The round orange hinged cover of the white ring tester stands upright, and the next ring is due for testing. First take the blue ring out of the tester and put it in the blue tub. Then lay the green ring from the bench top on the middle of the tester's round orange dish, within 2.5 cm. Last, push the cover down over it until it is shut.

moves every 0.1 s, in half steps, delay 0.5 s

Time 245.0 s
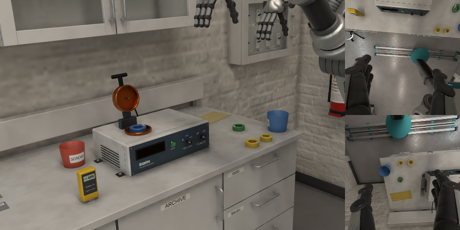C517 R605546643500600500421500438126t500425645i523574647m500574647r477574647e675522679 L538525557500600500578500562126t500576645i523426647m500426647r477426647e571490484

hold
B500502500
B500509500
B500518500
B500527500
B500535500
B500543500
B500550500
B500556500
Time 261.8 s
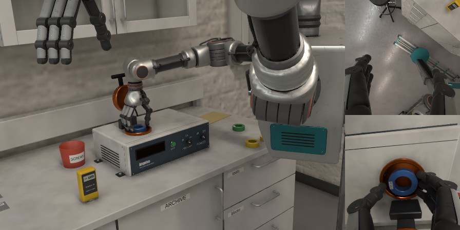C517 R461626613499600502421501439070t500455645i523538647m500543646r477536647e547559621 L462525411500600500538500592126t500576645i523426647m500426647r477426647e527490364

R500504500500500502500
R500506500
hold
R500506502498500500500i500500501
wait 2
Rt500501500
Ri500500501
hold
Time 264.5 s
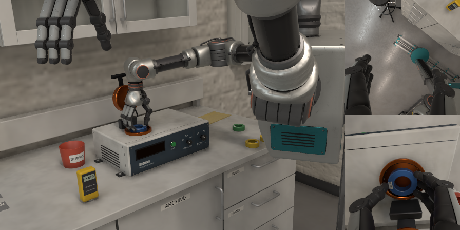C517 R461626613498600501421499439060t500461645i523532647m500539646r477530646e547559622 L462525411500600500538500592126t500576645i523426647m500426647r477426647e527490364

R502510502
R504510503t500506499i500495499m500497500r500496499
R507510505t500503499i500496499m500498500r500497499
R509508508t500501500i500497500m500499501
R509508508i500498500m500500501r500498500
R509510508t500500501
Rt500499500
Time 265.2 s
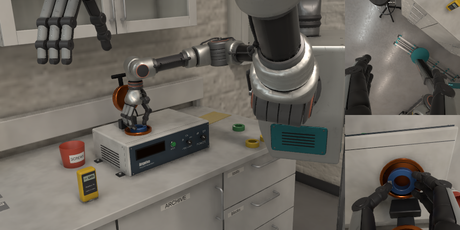C517 R461625613498600501421499439047t500468644i523529646m500533646r477527646e547559622 L463525411500600500538500592126t500576645i523426647m500426647r477426647e527490364

R505510505
R503504505t500497500i500498499r500498499
R501498504t500497501m500501501
R498494502m500501500r500499500
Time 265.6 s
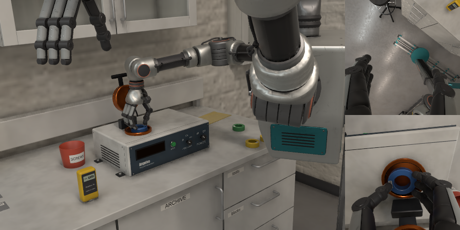C517 R462625614498600501421499439047t500469644i523529647m500534646r477528646e549559623 L462525411500600500538500592126t500576645i523426647m500426647r477426647e527490364

R495492497t500500501r500499500
R488494489t500502500i500498500m500499500r500499500
R483498484t500505499i500499500m500496500r500501500
R483500484t500501500i500503501r500504500
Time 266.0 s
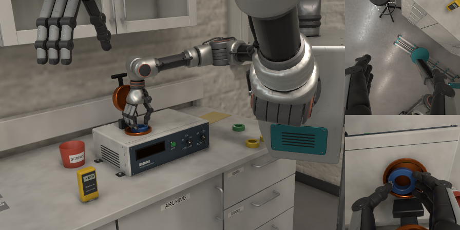C517 R463625615498600501421499439048t500467644i523529646m500534647r477527646e549559623 L462525411500600500538500592126t500576645i523426647m500426647r477426647e527490364

R486500489
R493500495
hold
R500500500
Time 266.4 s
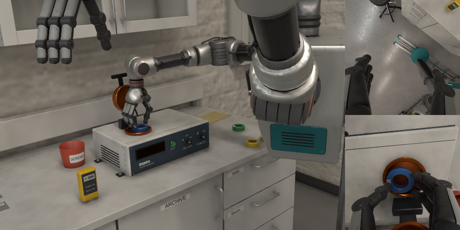C517 R460624613498600501421499439047t500468644i523527646m500533647r477526646e547558621 L463525411500600500538500592126t500576645i523426647m500426647r477426647e527490364

hold
Rt500509500i500492500m500493500r500493500
Rt500510500i500495501r500495501
Rt500510500i500494501m500493500r500495501
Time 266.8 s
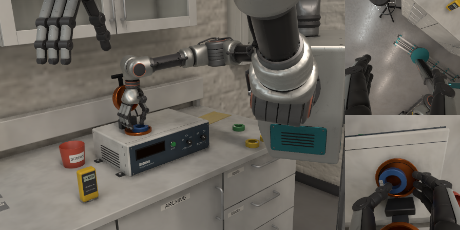C517 R459624611498600501421499439045t500468645i523530647m500531647r477530646e545558620 L462525411500600500538500592126t500576645i523426647m500426647r477426647e527490364

Rt500509500i500494500m500493500r500495501
Ri500493499m500495500r500494500
Ri500492499r500493500
Ri500493499r500493499
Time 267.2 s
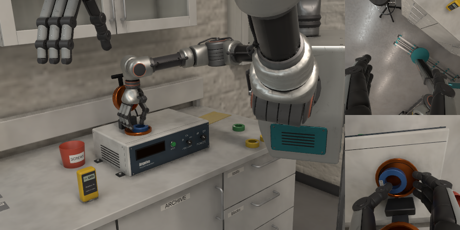C517 R458624611498600501421499439035t500474645i523526647m500526647r477526647e545559620 L462525411500600500538500592126t500576645i523426647m500426647r477426647e527490364

Ri500494499r500493499
Ri500497500
Rr500497500
hold
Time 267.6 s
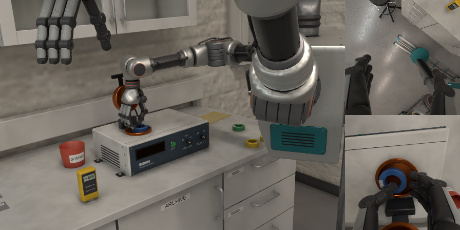C517 R459624611498600501421499439020t500482645i523519647m500520647r477520647e545559620 L462525411500600500538500592126t500576645i523426647m500426647r477426647e527490364

hold
R500506500
R498514500
R498516500e496500497
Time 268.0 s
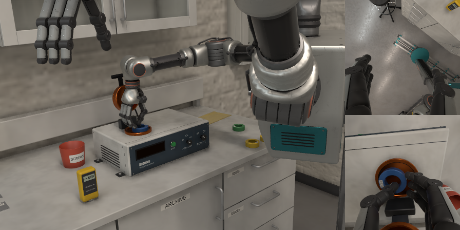C517 R458624611498600501421499439019t500482645i523514647m500520647r477514646e545559620 L462525411500600500538500592126t500576645i523426647m500426647r477426647e527490364

R500516500
R500514500
R500510500
R500504500
hold
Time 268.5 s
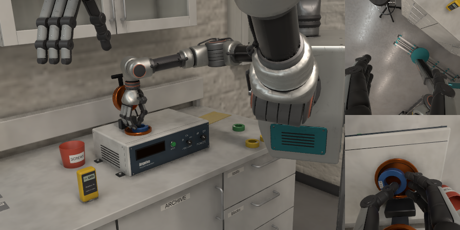C517 R458626611498600501421499439019t500482645i523513647m500520647r477513647e544559619 L462525411500600500538500592126t500576645i523426647m500426647r477426647e527490364

hold
hold
hold
R500502500497500505500
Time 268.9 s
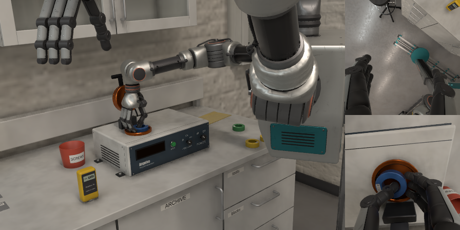C517 R458628611498600501421499439019t500482645i523513647m500520647r477513647e544560619 L462525411500600500538500592126t500576645i523426647m500426647r477426647e527489364

R500502500494500509500
R502502502495500507500
hold
R500500500
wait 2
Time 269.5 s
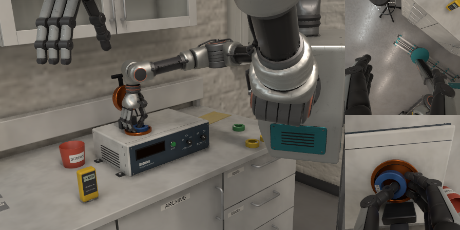C517 R458629611495600499421495439019t500482645i523513647m500520647r477513647e546560621 L462525411500600500538500592126t500576645i523426647m500426647r477426647e527490364

hold
Rt500511497i500491496m500492498r500491496
hold
Rt500512497i500491496m500492498r500491496
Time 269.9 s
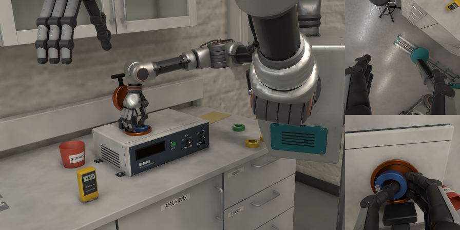C517 R458629611494600498421494439019t500482645i523513647m500520647r477513647e547561621 L462525411500600500538500592126t500576645i523426647m500426647r477426647e527489364

Rt500511497i500491496m500492497r500491496
hold
Rm500492497
hold
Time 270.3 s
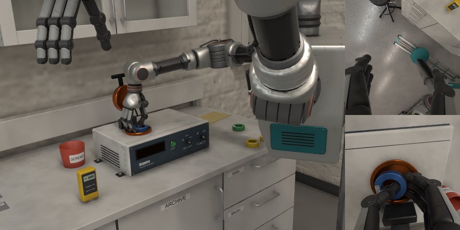C517 R458629611494600498421494439013t500486644i523509645m500516646r477508645e547561621 L462525411500600500538500592126t500576645i523426647m500426647r477426647e527489364

hold
Rt500512496i500493497r500493497
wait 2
R500498500
R498494500
R498488498
R498484498
R498482498
R501480496
R503480495
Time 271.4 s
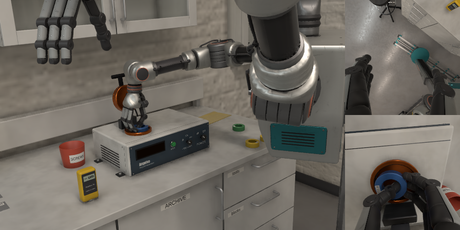C517 R458628611494600498421494439012t500486645i523509645m500516646r477507644e547560621 L462525411500600500538500592126t500576645i523426647m500426647r477426647e527489364

R505482497
R503488496
hold
hold
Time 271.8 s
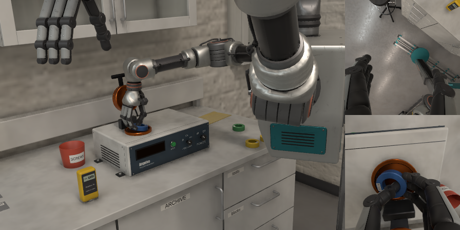C517 R458625611494600498421494439012t500485646i523508644m500515645r477507644e547559621 L462525411500600500538500592126t500576645i523426647m500426647r477426647e527489364

hold
R500498500
hold
hold
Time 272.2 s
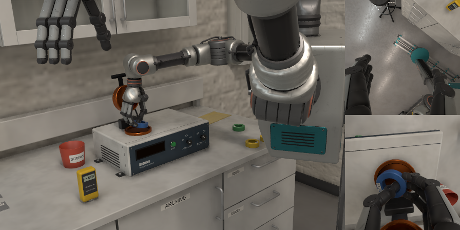C517 R459622610494600498421493439012t500485646i523508644m500515645r477506644e547558622 L462525411500600500538500592126t500576645i523426647m500426647r477426647e527489364

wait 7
R516496503
R533490509
R548486516498498500500
R560486518496498497500
R569486522e560488535
R574486527498500498500e568484536
